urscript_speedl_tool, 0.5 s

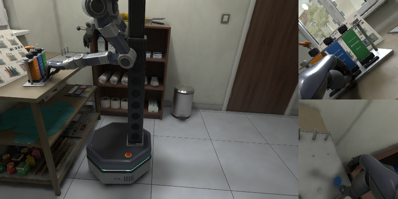R -572 351 1774, 0 100 0, -58 0 81, 44, tips 15 18 124, 24 76 126, 6 76 125, -10 40 66, -22 39 59. L -612 409 1108, -58 81 0, 81 58 0, 0, tips 14 -49 123, 22 -56 126, 3 -52 126, -13 -47 122, -28 -49 109. Base. Camera 1199, 2 45 89, 100 -5 0

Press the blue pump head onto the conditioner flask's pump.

speedl(in_tool([0.006, -0.005, 0.087, 0.00, 0.00, 0.01]), a=5) # right
rq_move(139) # right
set_thumb([0.000, 0.000, 0.000]) # right
set_index([0.000, 0.000, 0.000]) # right
set_middle([0.000, 0.000, 0.000]) # right
set_ring([0.000, 0.000, 0.000]) # right
set_little([0.000, 0.000, 0.000]) # right
speedl(in_tool([0.000, 0.000, 0.000, 0.00, 0.00, 0.00]), a=5) # left
rq_move(255) # left
set_thumb([0.000, 0.000, 0.000]) # left
set_index([0.000, 0.000, 0.000]) # left
set_middle([0.000, 0.000, 0.000]) # left
set_ring([0.000, 0.000, 0.000]) # left
set_little([0.000, 0.000, 0.000]) # left
set_base([0.000, 0.000, 0.000])
